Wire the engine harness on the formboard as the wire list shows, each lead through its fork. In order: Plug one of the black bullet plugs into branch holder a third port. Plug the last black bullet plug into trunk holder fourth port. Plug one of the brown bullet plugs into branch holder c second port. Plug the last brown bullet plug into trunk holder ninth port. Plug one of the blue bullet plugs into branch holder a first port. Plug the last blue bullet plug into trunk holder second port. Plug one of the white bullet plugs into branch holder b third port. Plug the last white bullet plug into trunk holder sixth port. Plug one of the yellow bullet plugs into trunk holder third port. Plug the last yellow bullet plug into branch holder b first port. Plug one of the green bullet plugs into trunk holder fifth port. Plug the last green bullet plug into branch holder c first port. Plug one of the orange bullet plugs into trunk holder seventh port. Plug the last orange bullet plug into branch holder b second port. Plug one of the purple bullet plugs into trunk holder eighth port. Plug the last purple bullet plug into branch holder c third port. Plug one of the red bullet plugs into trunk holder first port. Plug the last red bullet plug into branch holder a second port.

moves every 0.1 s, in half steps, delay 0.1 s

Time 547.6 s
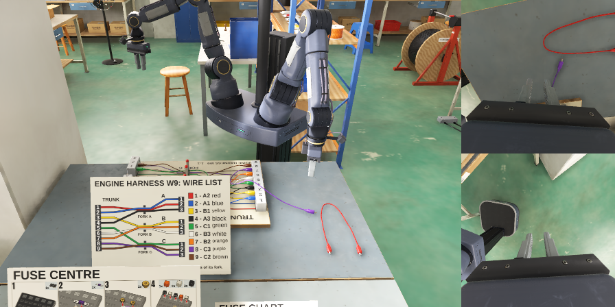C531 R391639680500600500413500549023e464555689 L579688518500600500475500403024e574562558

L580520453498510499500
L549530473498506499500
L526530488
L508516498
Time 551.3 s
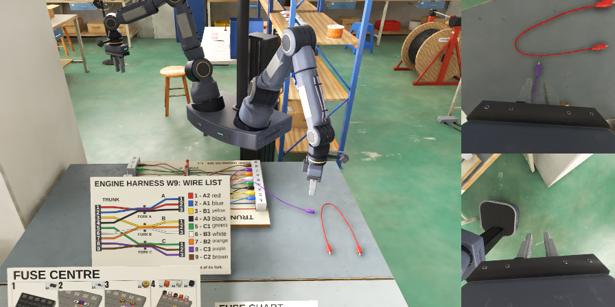C531 R367639671500600500413500548023e441555681 L574699501500600500468500405024e557574537

L503572499500506500500
L502566504499504502500
L502554504
L501540503
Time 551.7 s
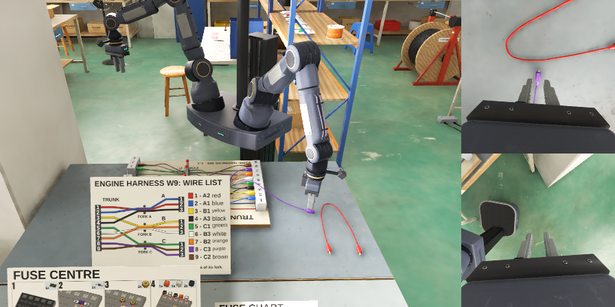C531 R367639671500600500413500548023e441555681 L575713501500600500464500407024e561584529

L499532502
L499518502
hold
L500498500
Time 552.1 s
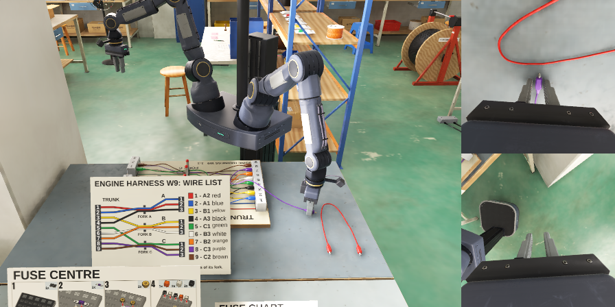C531 R367639671500600500413500548023e441555681 L574719501500600500464500407024e561588526

hold
hold
hold
L501500503500500500477
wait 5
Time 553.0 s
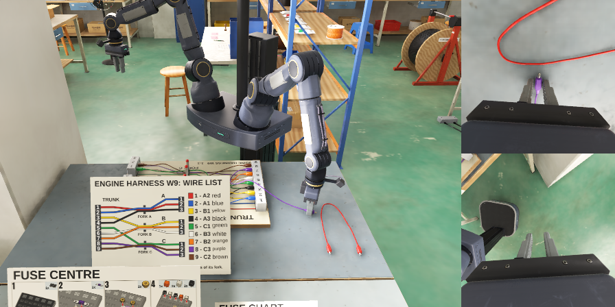C531 R367639671500600500413500548023e441555681 L574719501500600500464500407012e561588526

hold
hold
L502484501
L502460501
L498430503500504500500
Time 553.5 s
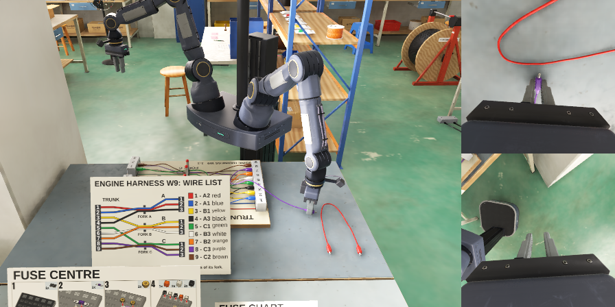C531 R367639671500600500413500548023e441555681 L575717501500600500464500407012e561585528

L492404505500508500500
L487388506500518500500
L482384510500528500500
L477384512501540498500
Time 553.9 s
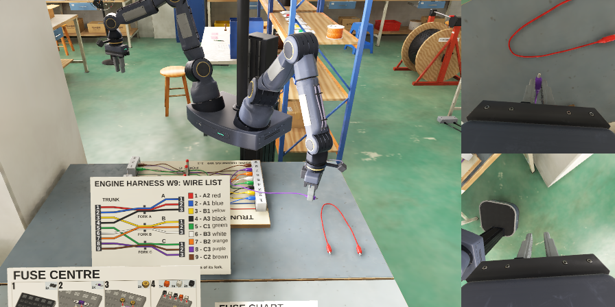C531 R367639671500600500413500548023e441555681 L573697501500600499455499411012e556569542

L470386515503548499500
L468394514502552501500
L467396513502556501500
L461398514500558500500
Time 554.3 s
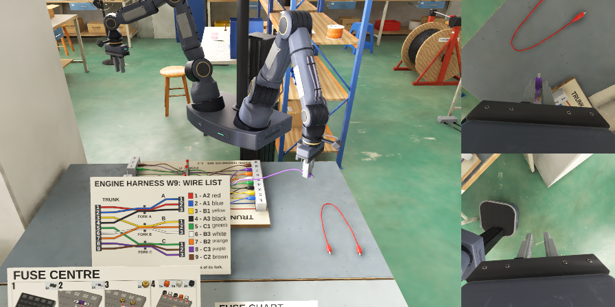C531 R367639671500600500413500548023e441555681 L566673504500600499427500431012e556558561

L454404519500558500500
L443416524502556501500
L430424530502556501500
L417440536500554500500
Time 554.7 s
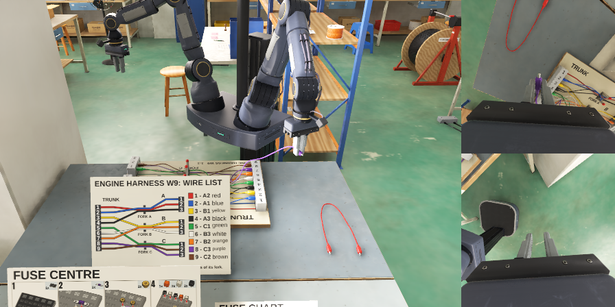C531 R367639671500600500413500548023e441555681 L555654508500600500406500467012e558554577

L404458543500550500500
L397470547502546501500
L391476549502546501500
L391480549502544501500
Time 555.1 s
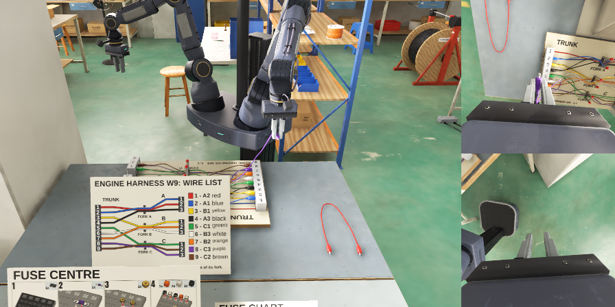C531 R367639671500600500413500548023e441555681 L535645517500600500400500503012e561554584

L392482547502544501500
L392484547502544501500
L388484549500544500500
L388484549499544502500
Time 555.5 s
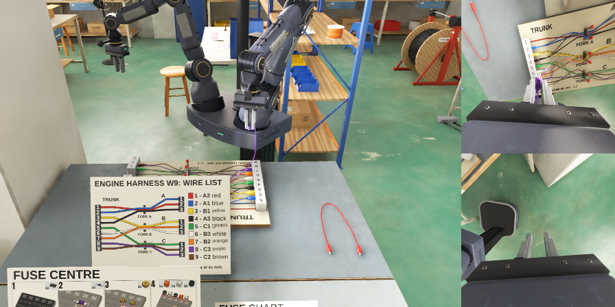C531 R367639671500600500413500548023e441555681 L515642526501600500405501531012e562555581

L391482549501542503500
L391482549502544501500
L395482546502542501500
L392482547502542501500
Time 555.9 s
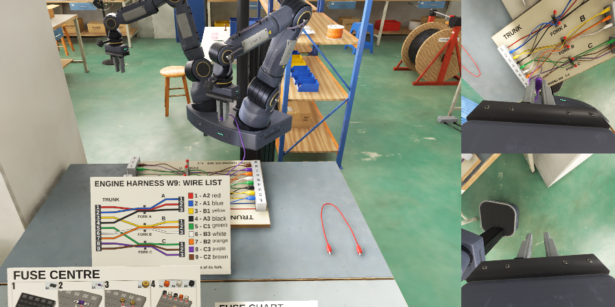C531 R367640671500600500413500548023e441555681 L489638537501600500422501563012e554555569

L388480549501544503500
L389482548501544503500e425514438
L390486550500544500500
L392490547500542500500
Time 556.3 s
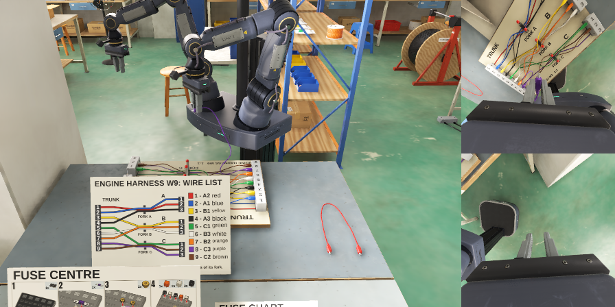C531 R367640671500600500413500548023e441555681 L465634547500600500446500584012e538558556

L392494547499544502500
L394498544501548503500
L397504538501550503500
L397518531500546500500
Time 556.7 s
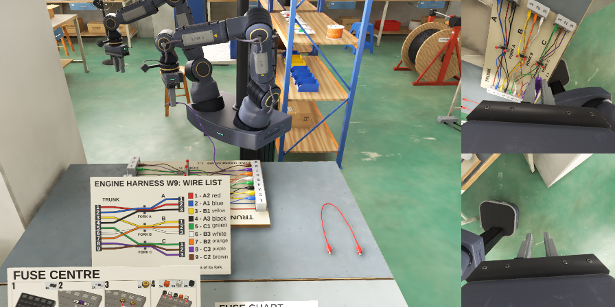C531 R367640671500600500413500548023e441555681 L441633557500600500477500597012e516564549

L394534529499542502500
L395554523499532502500
L402570515501518503500
L411582507
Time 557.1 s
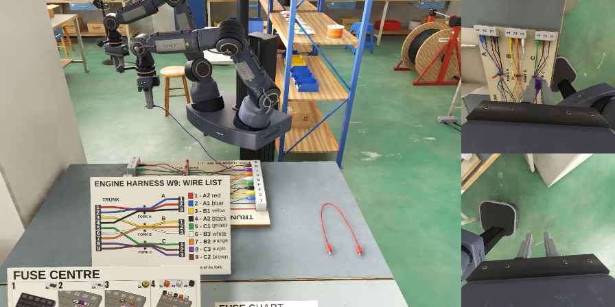C531 R367640671500600500413500548023e441555681 L422640562501600500502500600012e498572549

L421588504
L433588502
L443590501e438568507
L453592500e446568505
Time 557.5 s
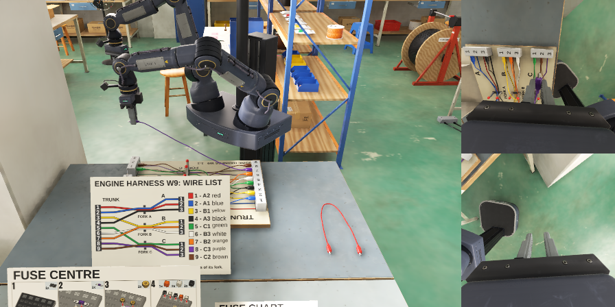C531 R367640671500600500413500548023e441555681 L404658563501600501505499600012e481585551

L463588499e455560505
L471584501499500502500e463554508
L477578500
L481574500
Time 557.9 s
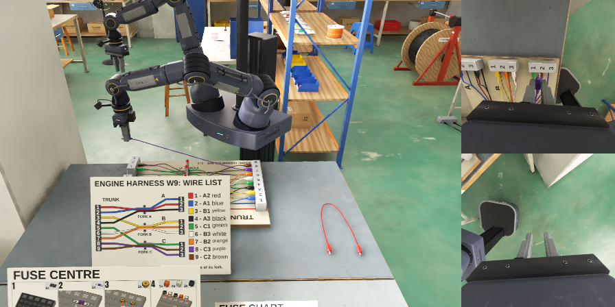C531 R367640671500600500413500548023e441555681 L395680564501600500505500600012e469601553

L487570502
L492568502
L495560501
L506552506
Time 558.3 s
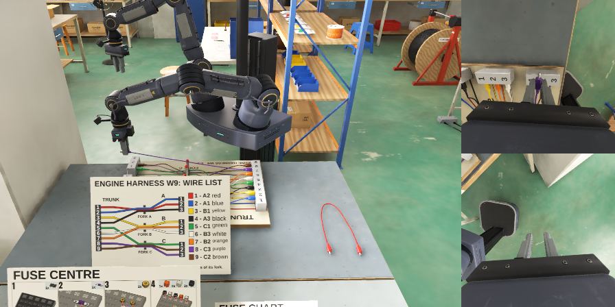C531 R367640671500600500413500548023e441555681 L392694564500600500505500600012e464610554

L521540512499498502500
L537524520499496502500
L553508528500494500500
L562502533501494498500e522468483
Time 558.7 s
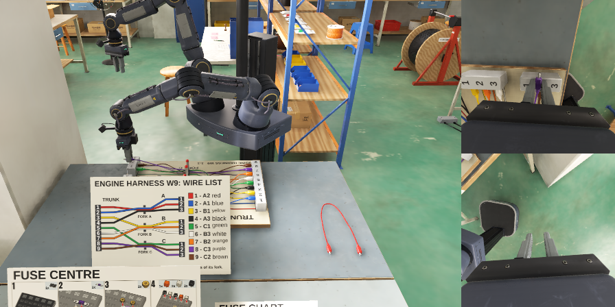C531 R367640671500600500413500548023e441555681 L396702567500600499503501600012e466607553

L563500536501494498500
L555506533500496500500
L543516526500496500500
L527526517
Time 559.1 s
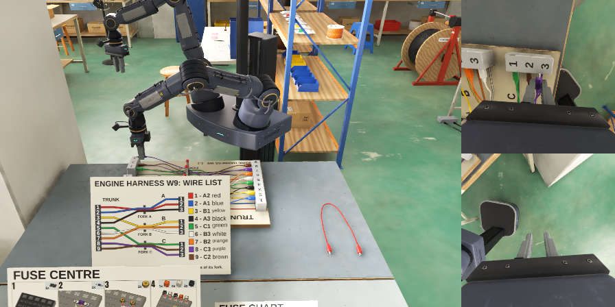C531 R367640671500600500413500548023e441555681 L407703573500600500500500600012e469602551

L512532507
L503526502
hold
L503502499
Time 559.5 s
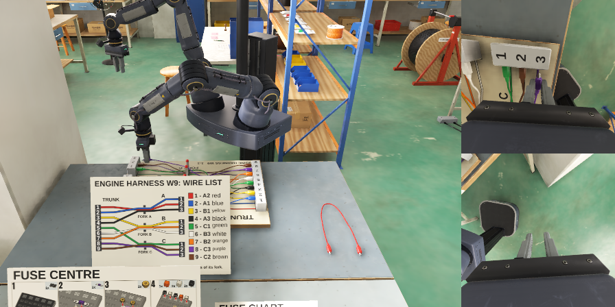C531 R367640671500600500413500548023e441555681 L410709575500600500499500600012e468604552

hold
hold
L502498501
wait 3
L493498500
L486498501
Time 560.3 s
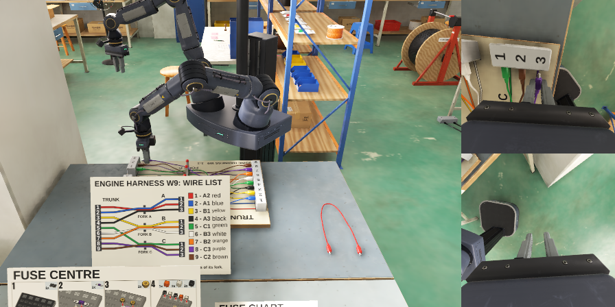C531 R367640671500600500413500548023e441555681 L410709576500600500499500600012e468604552

L483500501
L485500498
L485498498
L481498500
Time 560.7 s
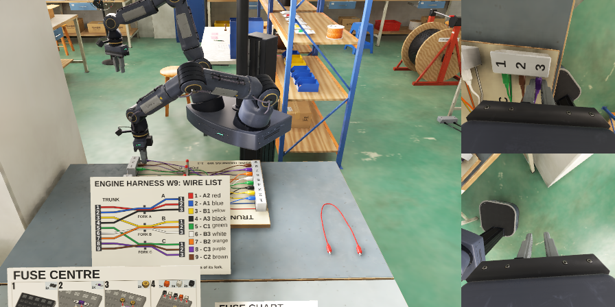C531 R367640671500600500413500548023e441555681 L407710575501600500499500600012e466607553

L477498500
L477498500
hold
hold
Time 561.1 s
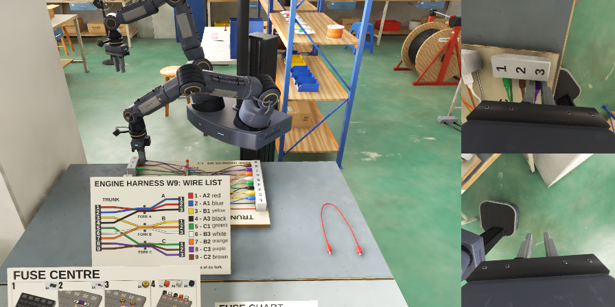C531 R367639671500600500413500548023e441555681 L405710575503600500499500600012e465608554

L488496500
L493496500
L496496500
L498496499
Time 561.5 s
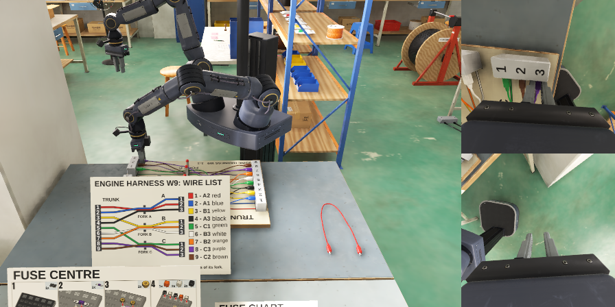C531 R367640671500600500413500548023e441555681 L405710575502600500499500600012e465608554

hold
hold
hold
L503498499500500500500
hold
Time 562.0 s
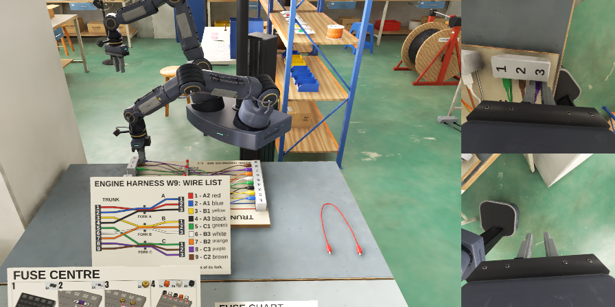C531 R367640671500600500413500549023e441555681 L405710575501600500499500600012e466607554

hold
hold
L503498499500500500515
L503498499500500500512
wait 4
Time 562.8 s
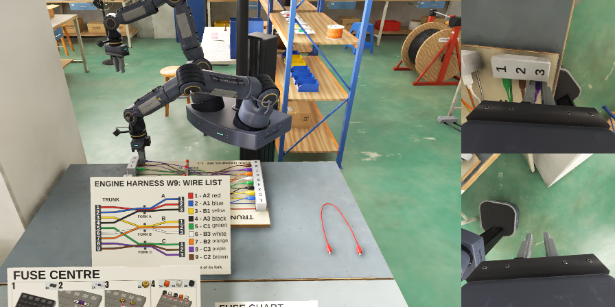C531 R367640671500600500413500548023e441555681 L405710575502600500499500600012e466607554

hold
hold
L502490501501500503500
L501466503500500504500
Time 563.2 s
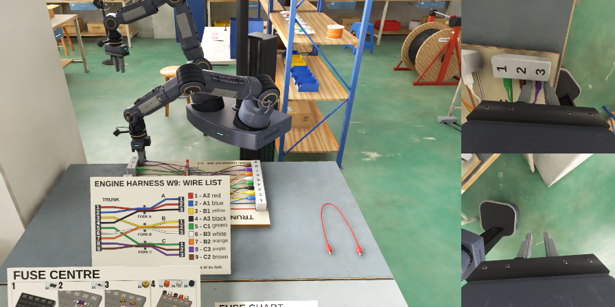C531 R367640671500600500413500548023e441555681 L405709575501600500499500600024e466607553

L504438500
L514412497500498500500
L535404484500494500500
L566420468500488500500
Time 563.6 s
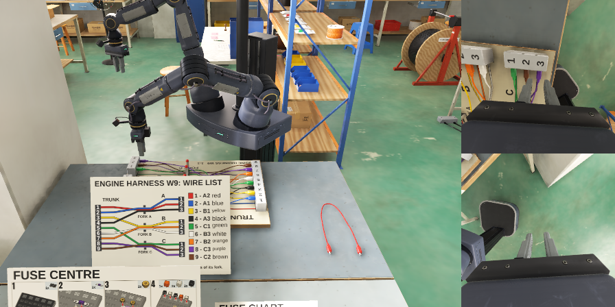C531 R367640671500600500413500548023e441555681 L408693574500600500497500600024e473595552

L591452450500482500500e577438458
L602478440501480498500
L604496436501480498500
L604500436500478500500
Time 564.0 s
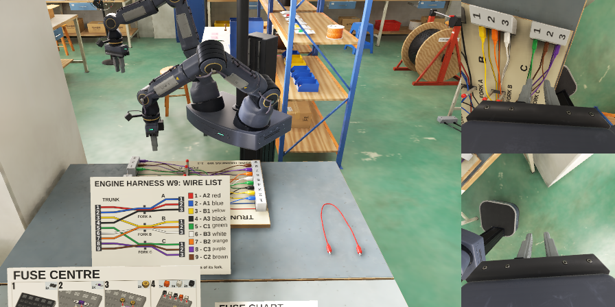C531 R367640671500600500413500548023e441555681 L428687562500600500483500599024e489583544

L607500436500476500500
L604500436501478498500
L608500434501478498500e584474476
L605500435500478500500e584476481
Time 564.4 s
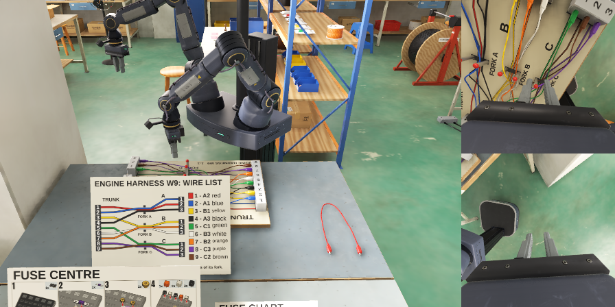C531 R367640671500600500413500548023e441555681 L450687549500600500467500594024e507576539

L602500435500478500500e582478489
L605500435500478500500e580478495
L605502438500478500500e579482501
L605500438498478499500e577484504
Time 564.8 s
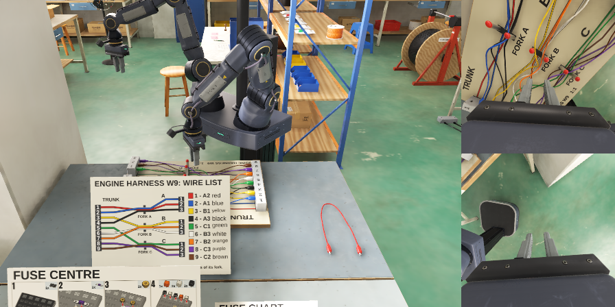C531 R367640671500600500413500548023e441555681 L471687535499600500452499588024e525571537

L607498436499478497500e574486509
L608494434501478498500
L605496435500478500500
L605498435500478500500
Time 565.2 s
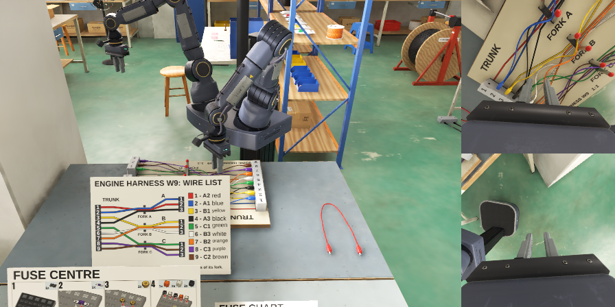C531 R367639671500600500413500548023e441556681 L493687521500600500439500579024e540568540

L608500434500478500500
L608500434500478500500
L605502435498478499500
L603504438498478499500
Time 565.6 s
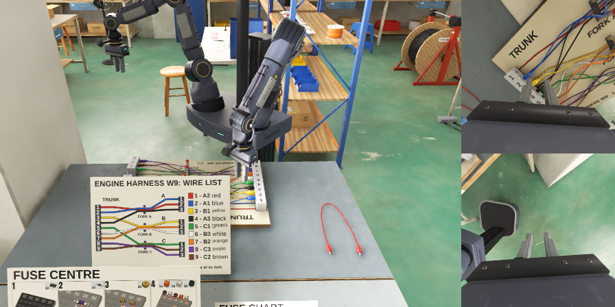C531 R367639671500600500413500548023e441555681 L516687507500600500427499568024e550568543

L604504439500478500500
L609502440500478500500
L609500440498478499500
L608498441498478499500
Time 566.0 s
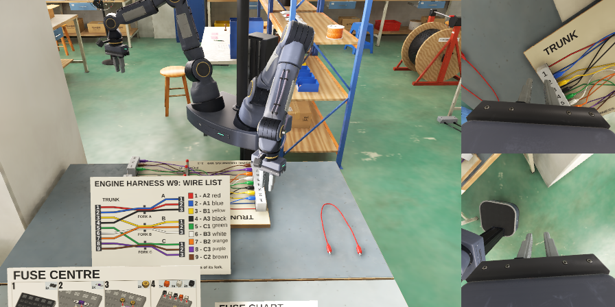C531 R367639671500600500413500548023e441556681 L538688494500600500417500555024e557570542

L602496443500478500500e533522487
L607498439500478500500e536528482
L608500437500478500500e534534478
L608500437498478499500e532538475
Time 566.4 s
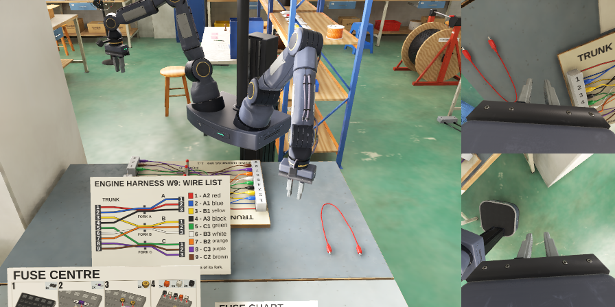C531 R367639671500600500413500548023e441555681 L560688481499600500409499541024e564576538

L604500436498478499500
L604502436498478499500
L605506438501476498500
L607510439500478500500
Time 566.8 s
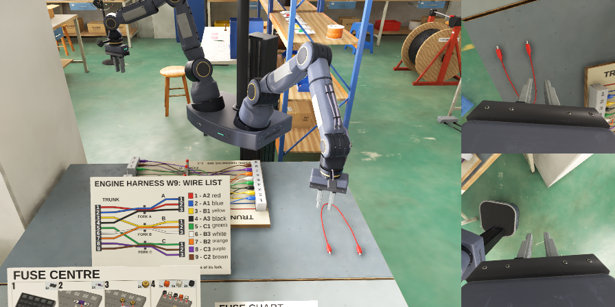C531 R367639671500600500413500548023e441555681 L582688468500600501403500526024e571586532

L602518440498480499500
L593532446498482499500
L572540457498484499500
L551536470498488499500
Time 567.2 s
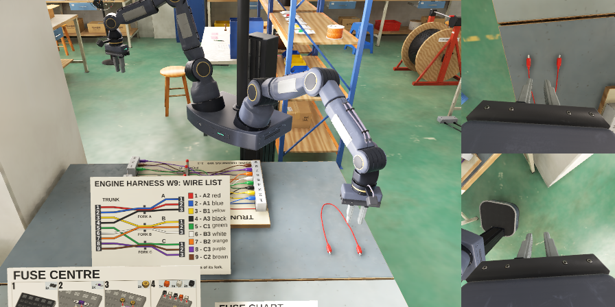C531 R367639671500600500413500548023e440555681 L601695456499600501401499512024e576606524

L529524483
L513512494498498499500
L503502499
hold
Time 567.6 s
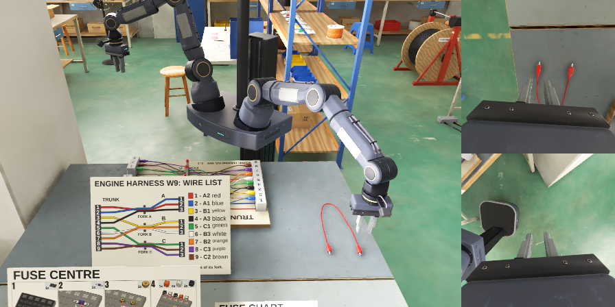C531 R367639671500600500413500548023e441555681 L605699454500600500400500509024e577612522

hold
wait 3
L499496502
L497496501
hold
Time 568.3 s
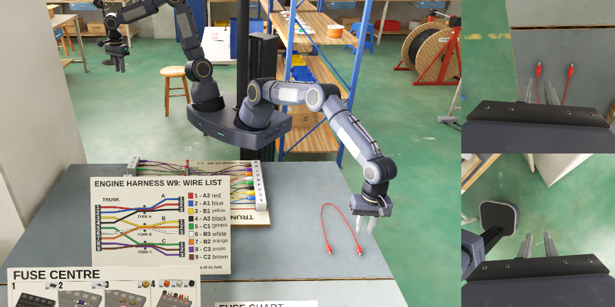C531 R367639671500600500413500548023e441555681 L605698454500600500400500510024e577612522

hold
hold
L499522502
L499546502500502500500
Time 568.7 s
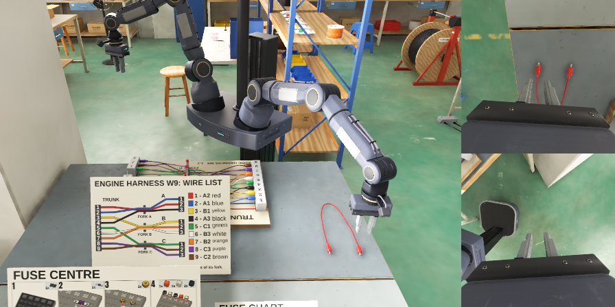C531 R367639671500600500413500548023e441555681 L605698454500600500400500510024e577612522

L497562501
L498560499
L497556501
L500546500
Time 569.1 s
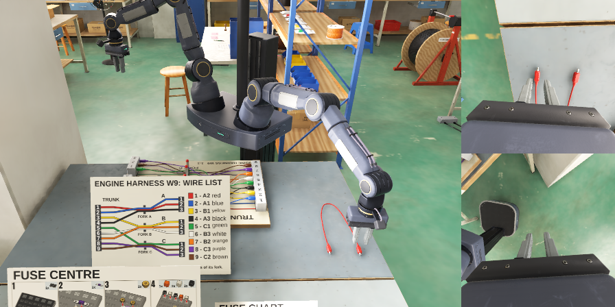C531 R367639671500600500413500548023e441555681 L604713453500600500401500510024e577622519

L501536503
L501528503
L501514503
hold
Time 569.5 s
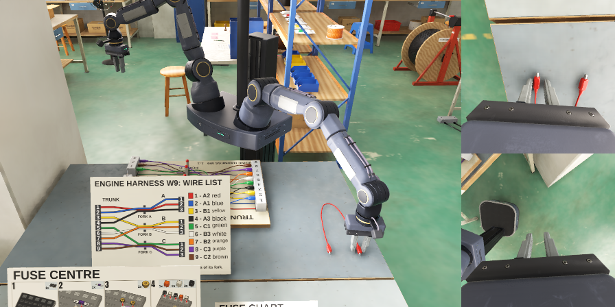C531 R367639671500600500413500548023e441555681 L604719453500600500401500510024e577627519

hold
L499498502500502500477
hold
hold
hold
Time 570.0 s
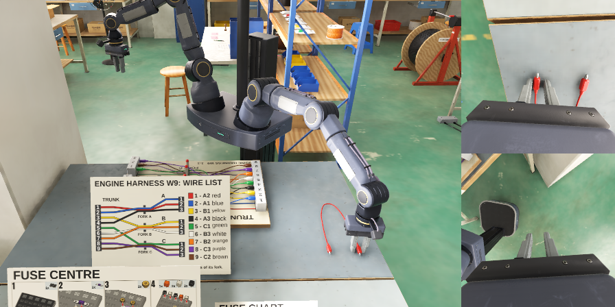C531 R367639671500600500413500548023e441555681 L604719453500600500401500511024e577627519

hold
L501498503
L501494503
L501474503
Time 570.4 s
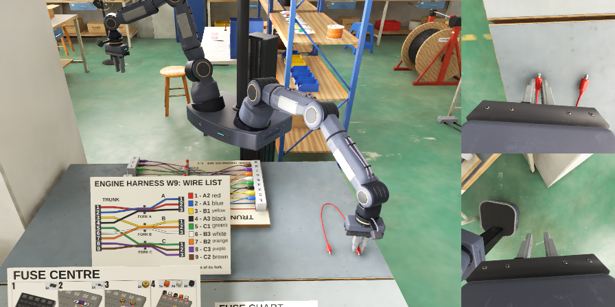C531 R367639671500600500413500548023e441555681 L604719453500600500401500511012e577627519

L501448503
L498414503500498500500
L491396506500496500500
L469394516500484500500
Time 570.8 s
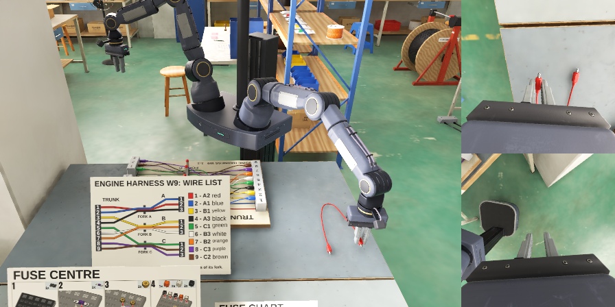C531 R367639671500600500413500548023e441555681 L604706453500600500401500510012e577619520

L444406531500472500500e481390531
L422436544500460500500
L411468551500452500500
L402490553502448501500
